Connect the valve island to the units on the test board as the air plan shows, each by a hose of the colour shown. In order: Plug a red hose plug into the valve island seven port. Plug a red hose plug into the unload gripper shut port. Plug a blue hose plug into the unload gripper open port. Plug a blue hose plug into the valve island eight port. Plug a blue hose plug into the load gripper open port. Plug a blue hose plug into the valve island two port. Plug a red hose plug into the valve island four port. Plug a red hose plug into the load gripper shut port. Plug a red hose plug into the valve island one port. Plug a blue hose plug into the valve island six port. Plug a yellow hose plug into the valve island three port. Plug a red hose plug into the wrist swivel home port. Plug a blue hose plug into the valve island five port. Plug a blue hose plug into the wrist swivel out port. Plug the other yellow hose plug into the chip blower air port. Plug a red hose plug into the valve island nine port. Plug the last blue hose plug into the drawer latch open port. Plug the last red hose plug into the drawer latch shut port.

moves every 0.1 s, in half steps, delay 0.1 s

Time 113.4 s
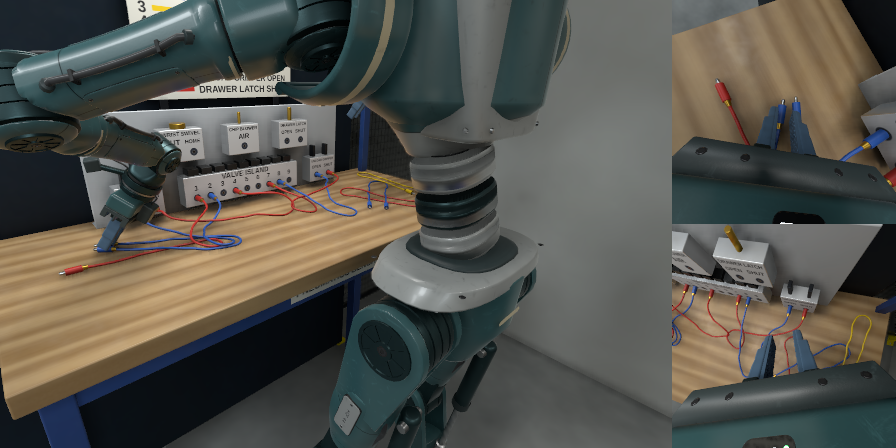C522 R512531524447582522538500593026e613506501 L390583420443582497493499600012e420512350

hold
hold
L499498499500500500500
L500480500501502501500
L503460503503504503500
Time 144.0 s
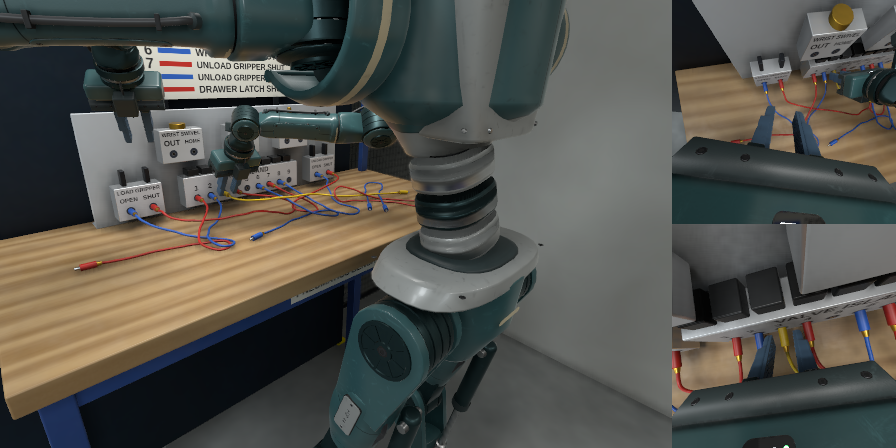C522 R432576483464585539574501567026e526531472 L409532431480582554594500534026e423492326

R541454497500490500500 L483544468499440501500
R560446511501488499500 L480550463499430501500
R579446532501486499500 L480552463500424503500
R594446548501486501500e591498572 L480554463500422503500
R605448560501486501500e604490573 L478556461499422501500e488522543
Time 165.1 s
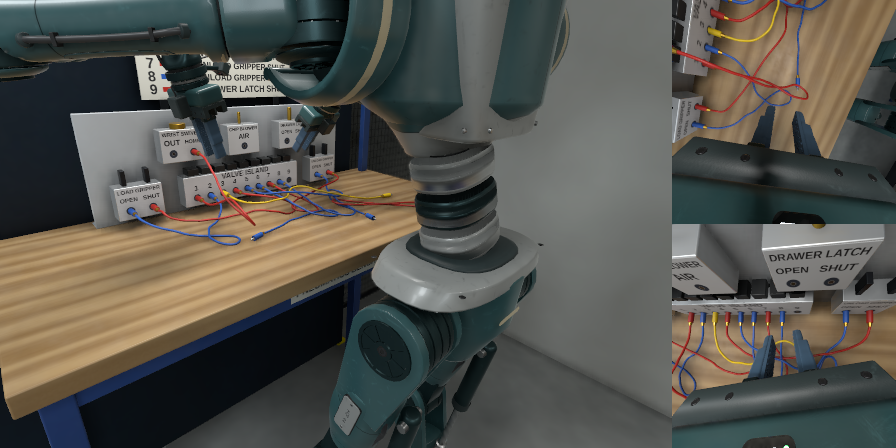C522 R480550507452582532556500583026e576533497 L445541435519597518569500428025e417496351

R603440556501480499500 L539522519497574506500e503504565
R596442552501482499500 L539524522500574503500e506504562
R581452544499486499500 L542522525500572500500e509508562
R561462534500490500500 L545524525500574497500
R539478522500492500500 L545524525500574494500
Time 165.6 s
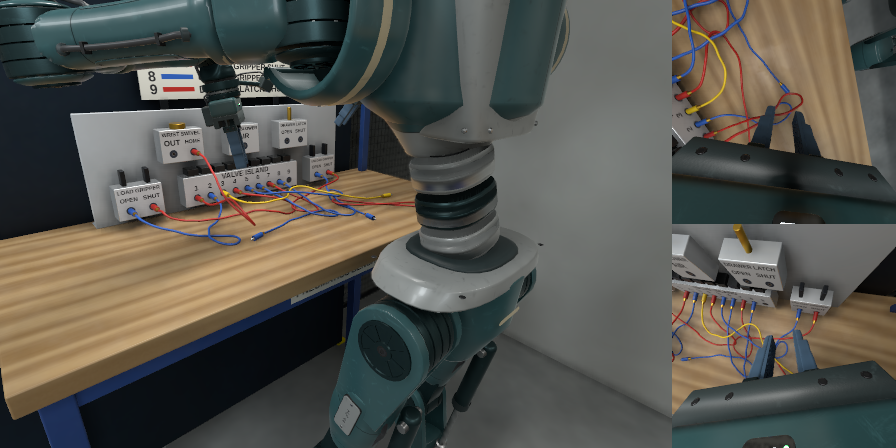C522 R506534521448582524541500591026e604519500 L457547440519598501507500400025e418498369

R520488513 L545524519498574490500
R509494505 L545524513496574486500
R503498503 L540522509495572485500
L536522505491572483500e525510555
L530522500487572485500
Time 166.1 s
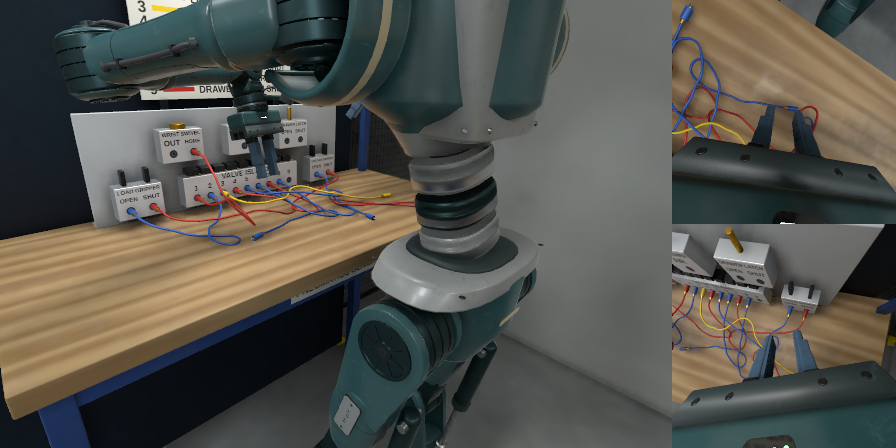C522 R512531524447582522538500593026e610515499 L469553445523596483441500419025e423503385

L522522496484572485500
L511522494480570487500e535498559
L500522494477568490500e537472563
L489528498480566492500e537470558
L483540498483560495500e538480551
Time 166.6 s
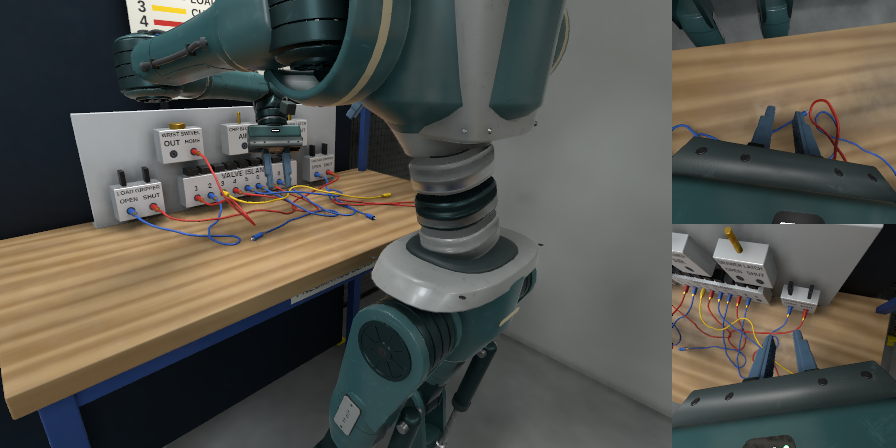C522 R512531524447582522538500592026e610515499 L473560444512588454404499473025e433502402

L479550497486548498500e534496539
L473556497492534500500e524512522
L467554494497524500500
L464540492500514500500
L467524495500506500500
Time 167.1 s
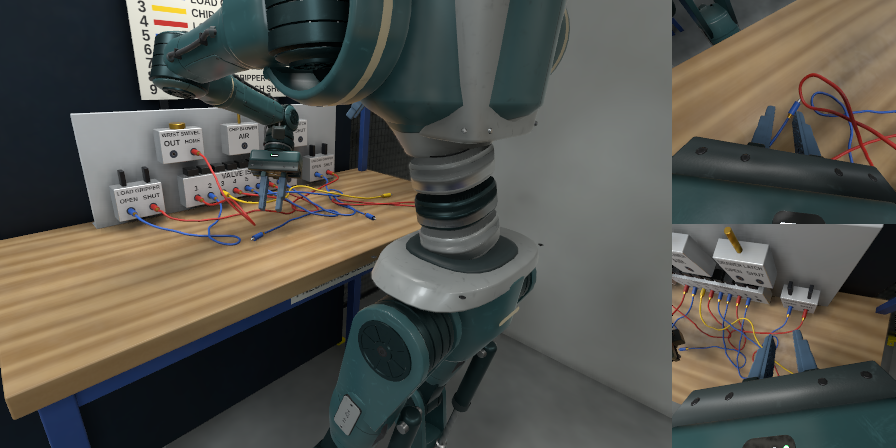C522 R512531524447582522538500593026e610515499 L467573443492582443401500514025e440502411

L474508496
L484502497
L493500499
L497500500
hold
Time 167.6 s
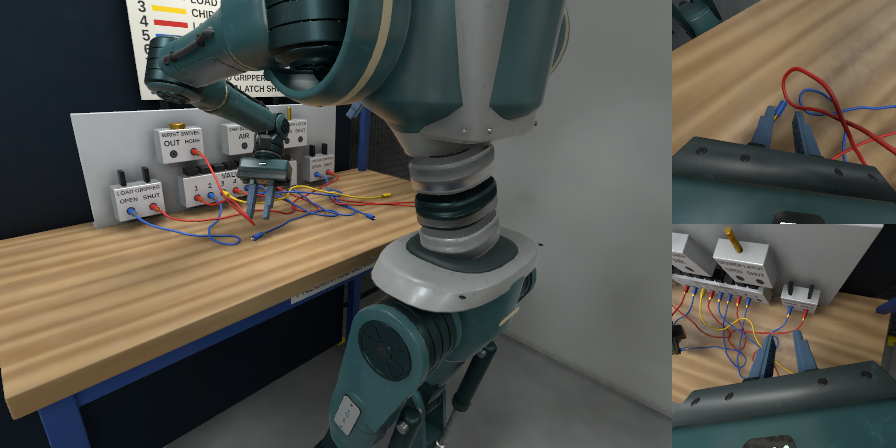C522 R512531524447582522538500593026e610515499 L461576442490582443401500516025e438504409

hold
L500506497503500500504
L501516493
L502526489
L502532489501498499500
L501530490504498498500
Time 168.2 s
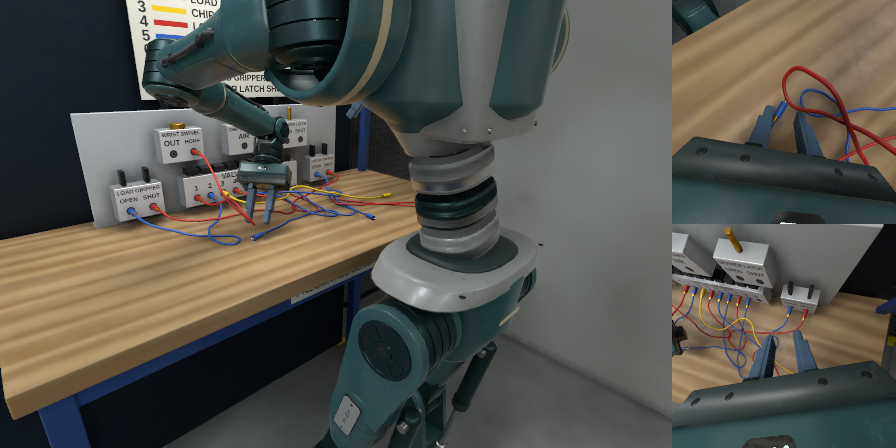C522 R512531524447582522538500593026e610515499 L461579441490582444401500516029e438505408

L500526492
L500516494
L500508497
hold
hold
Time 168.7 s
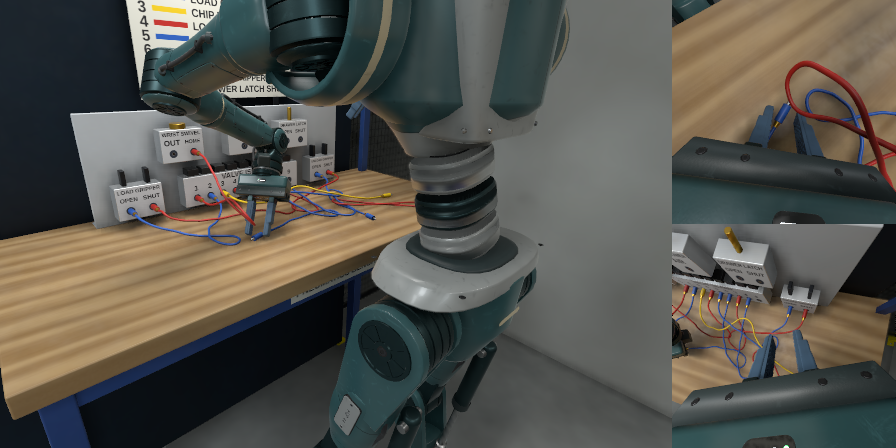C522 R512531524447582522538500593026e610515499 L461585439492583446401500516029e437508406

hold
L500500500500500500470
hold
hold
hold
hold
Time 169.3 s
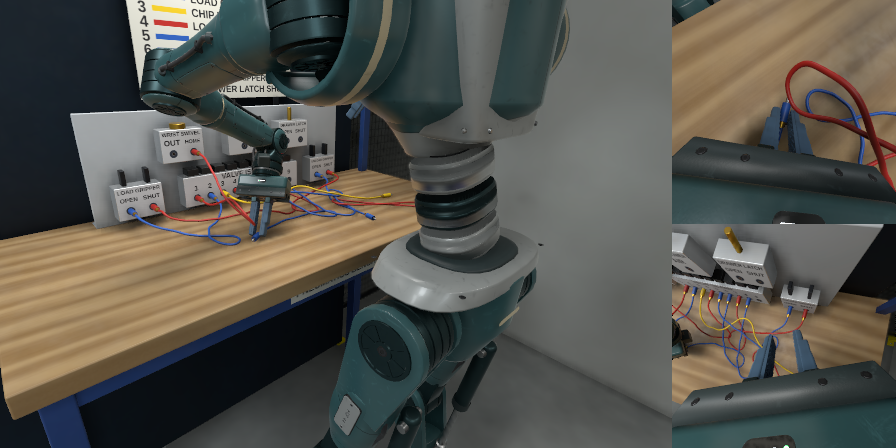C522 R512531524447582522538500593026e610515499 L461585439492583446401500516011e437508406

hold
L500496500
L500486500
L500470503500496500500e493478499
L500452506500494500500e490470499
L500438506500492500500e487464496
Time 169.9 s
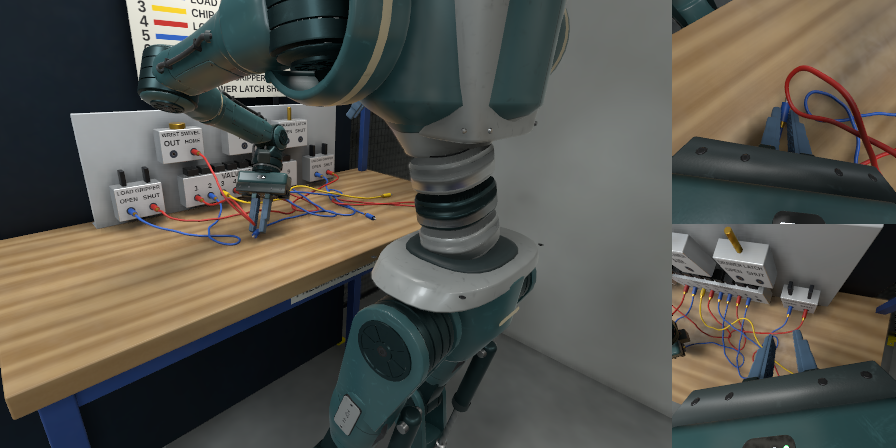C522 R512531524447582522538500593026e610515499 L461582439492584446401500515011e437506406

L502428504500488500500
L502426507503482500500
L505436507504472498500
L506452508507458501500
L508468510510444504500e476484467
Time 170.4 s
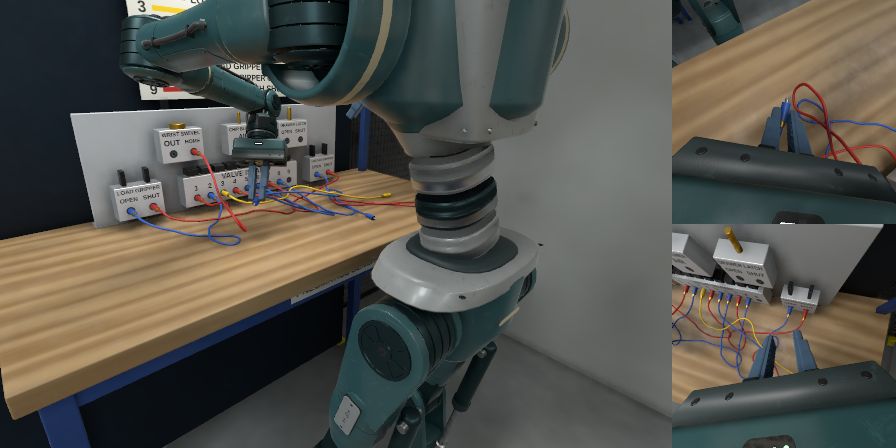C522 R512531524447582522538500593026e610515499 L462564440500585447400500500011e432497403

L506478511513436504500e473484462
L504482514514430505500
L499484516513428509500
L497486516512426511500
L491486516509428511500
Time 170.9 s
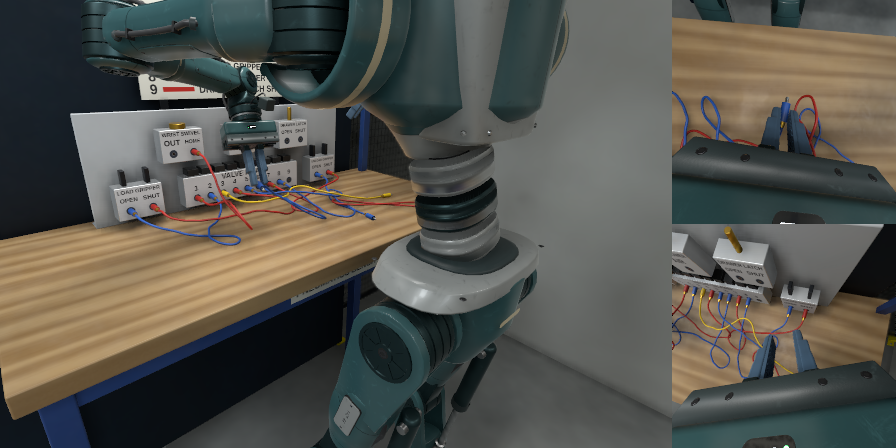C522 R512531524447582522538500593026e610515499 L463557444524591466418500443011e425494392

L487486518506426511500e481484456
L484486518505426510500e484480461
L481486515503426508500e485480462
L479486514502426507500
L478484512499426507500
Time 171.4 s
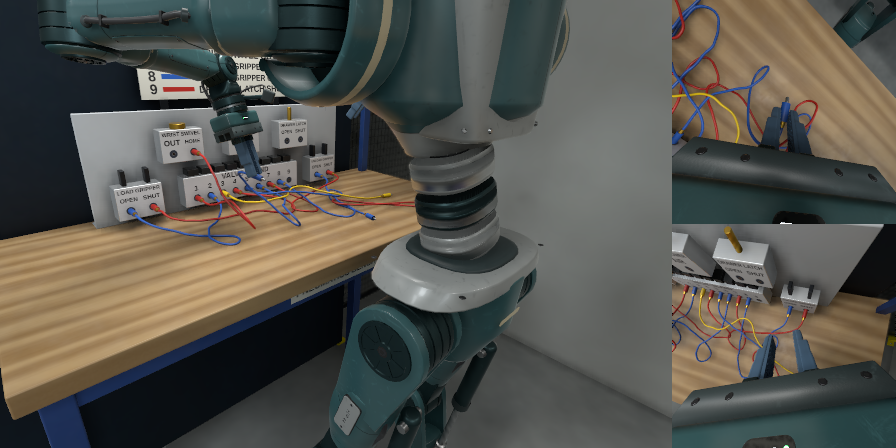C522 R512531524447582522538500593026e610515499 L459553448531595492474500404011e420490381

L476484511499426504500
L474484511500426503500
L472484513500426503500e493482466
L471486511500426500500e494484471
L469486510503424497500e496484469
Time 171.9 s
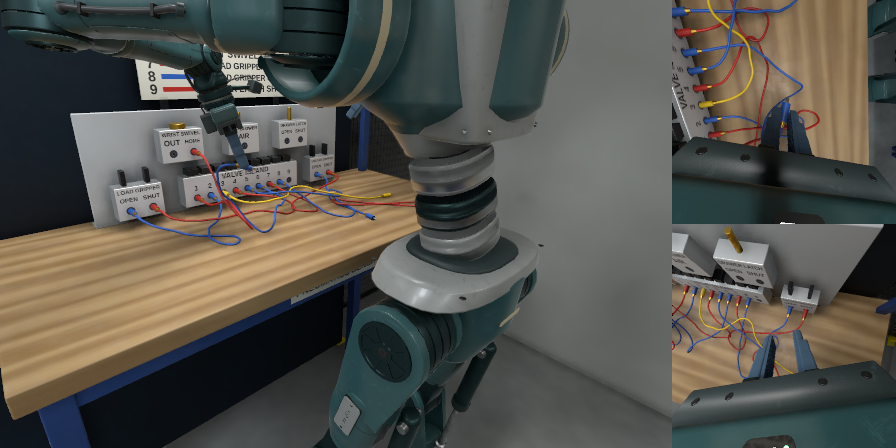C522 R512531524447582522538500593026e610515499 L453549451527595513542500409011e418486372

L468486509504424496500
L467484510507426495500
L464486510508426497500
L459486509510426498500
L457484509513426498500
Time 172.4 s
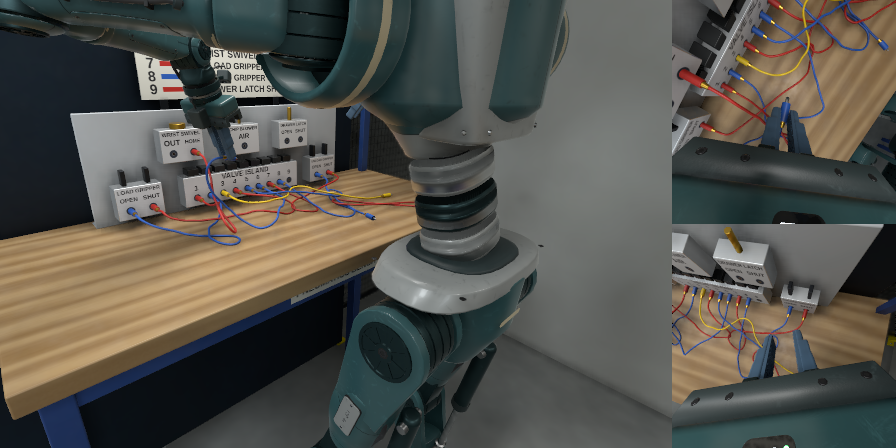C522 R512531524447582522538500593026e610515499 L444545454515593534591501457011e417483363

L454484506514426499500e499488475
L449486502516426501500e501486482
L446488500516428503500e501494490
L445490498516430506500
L446500503513436506500
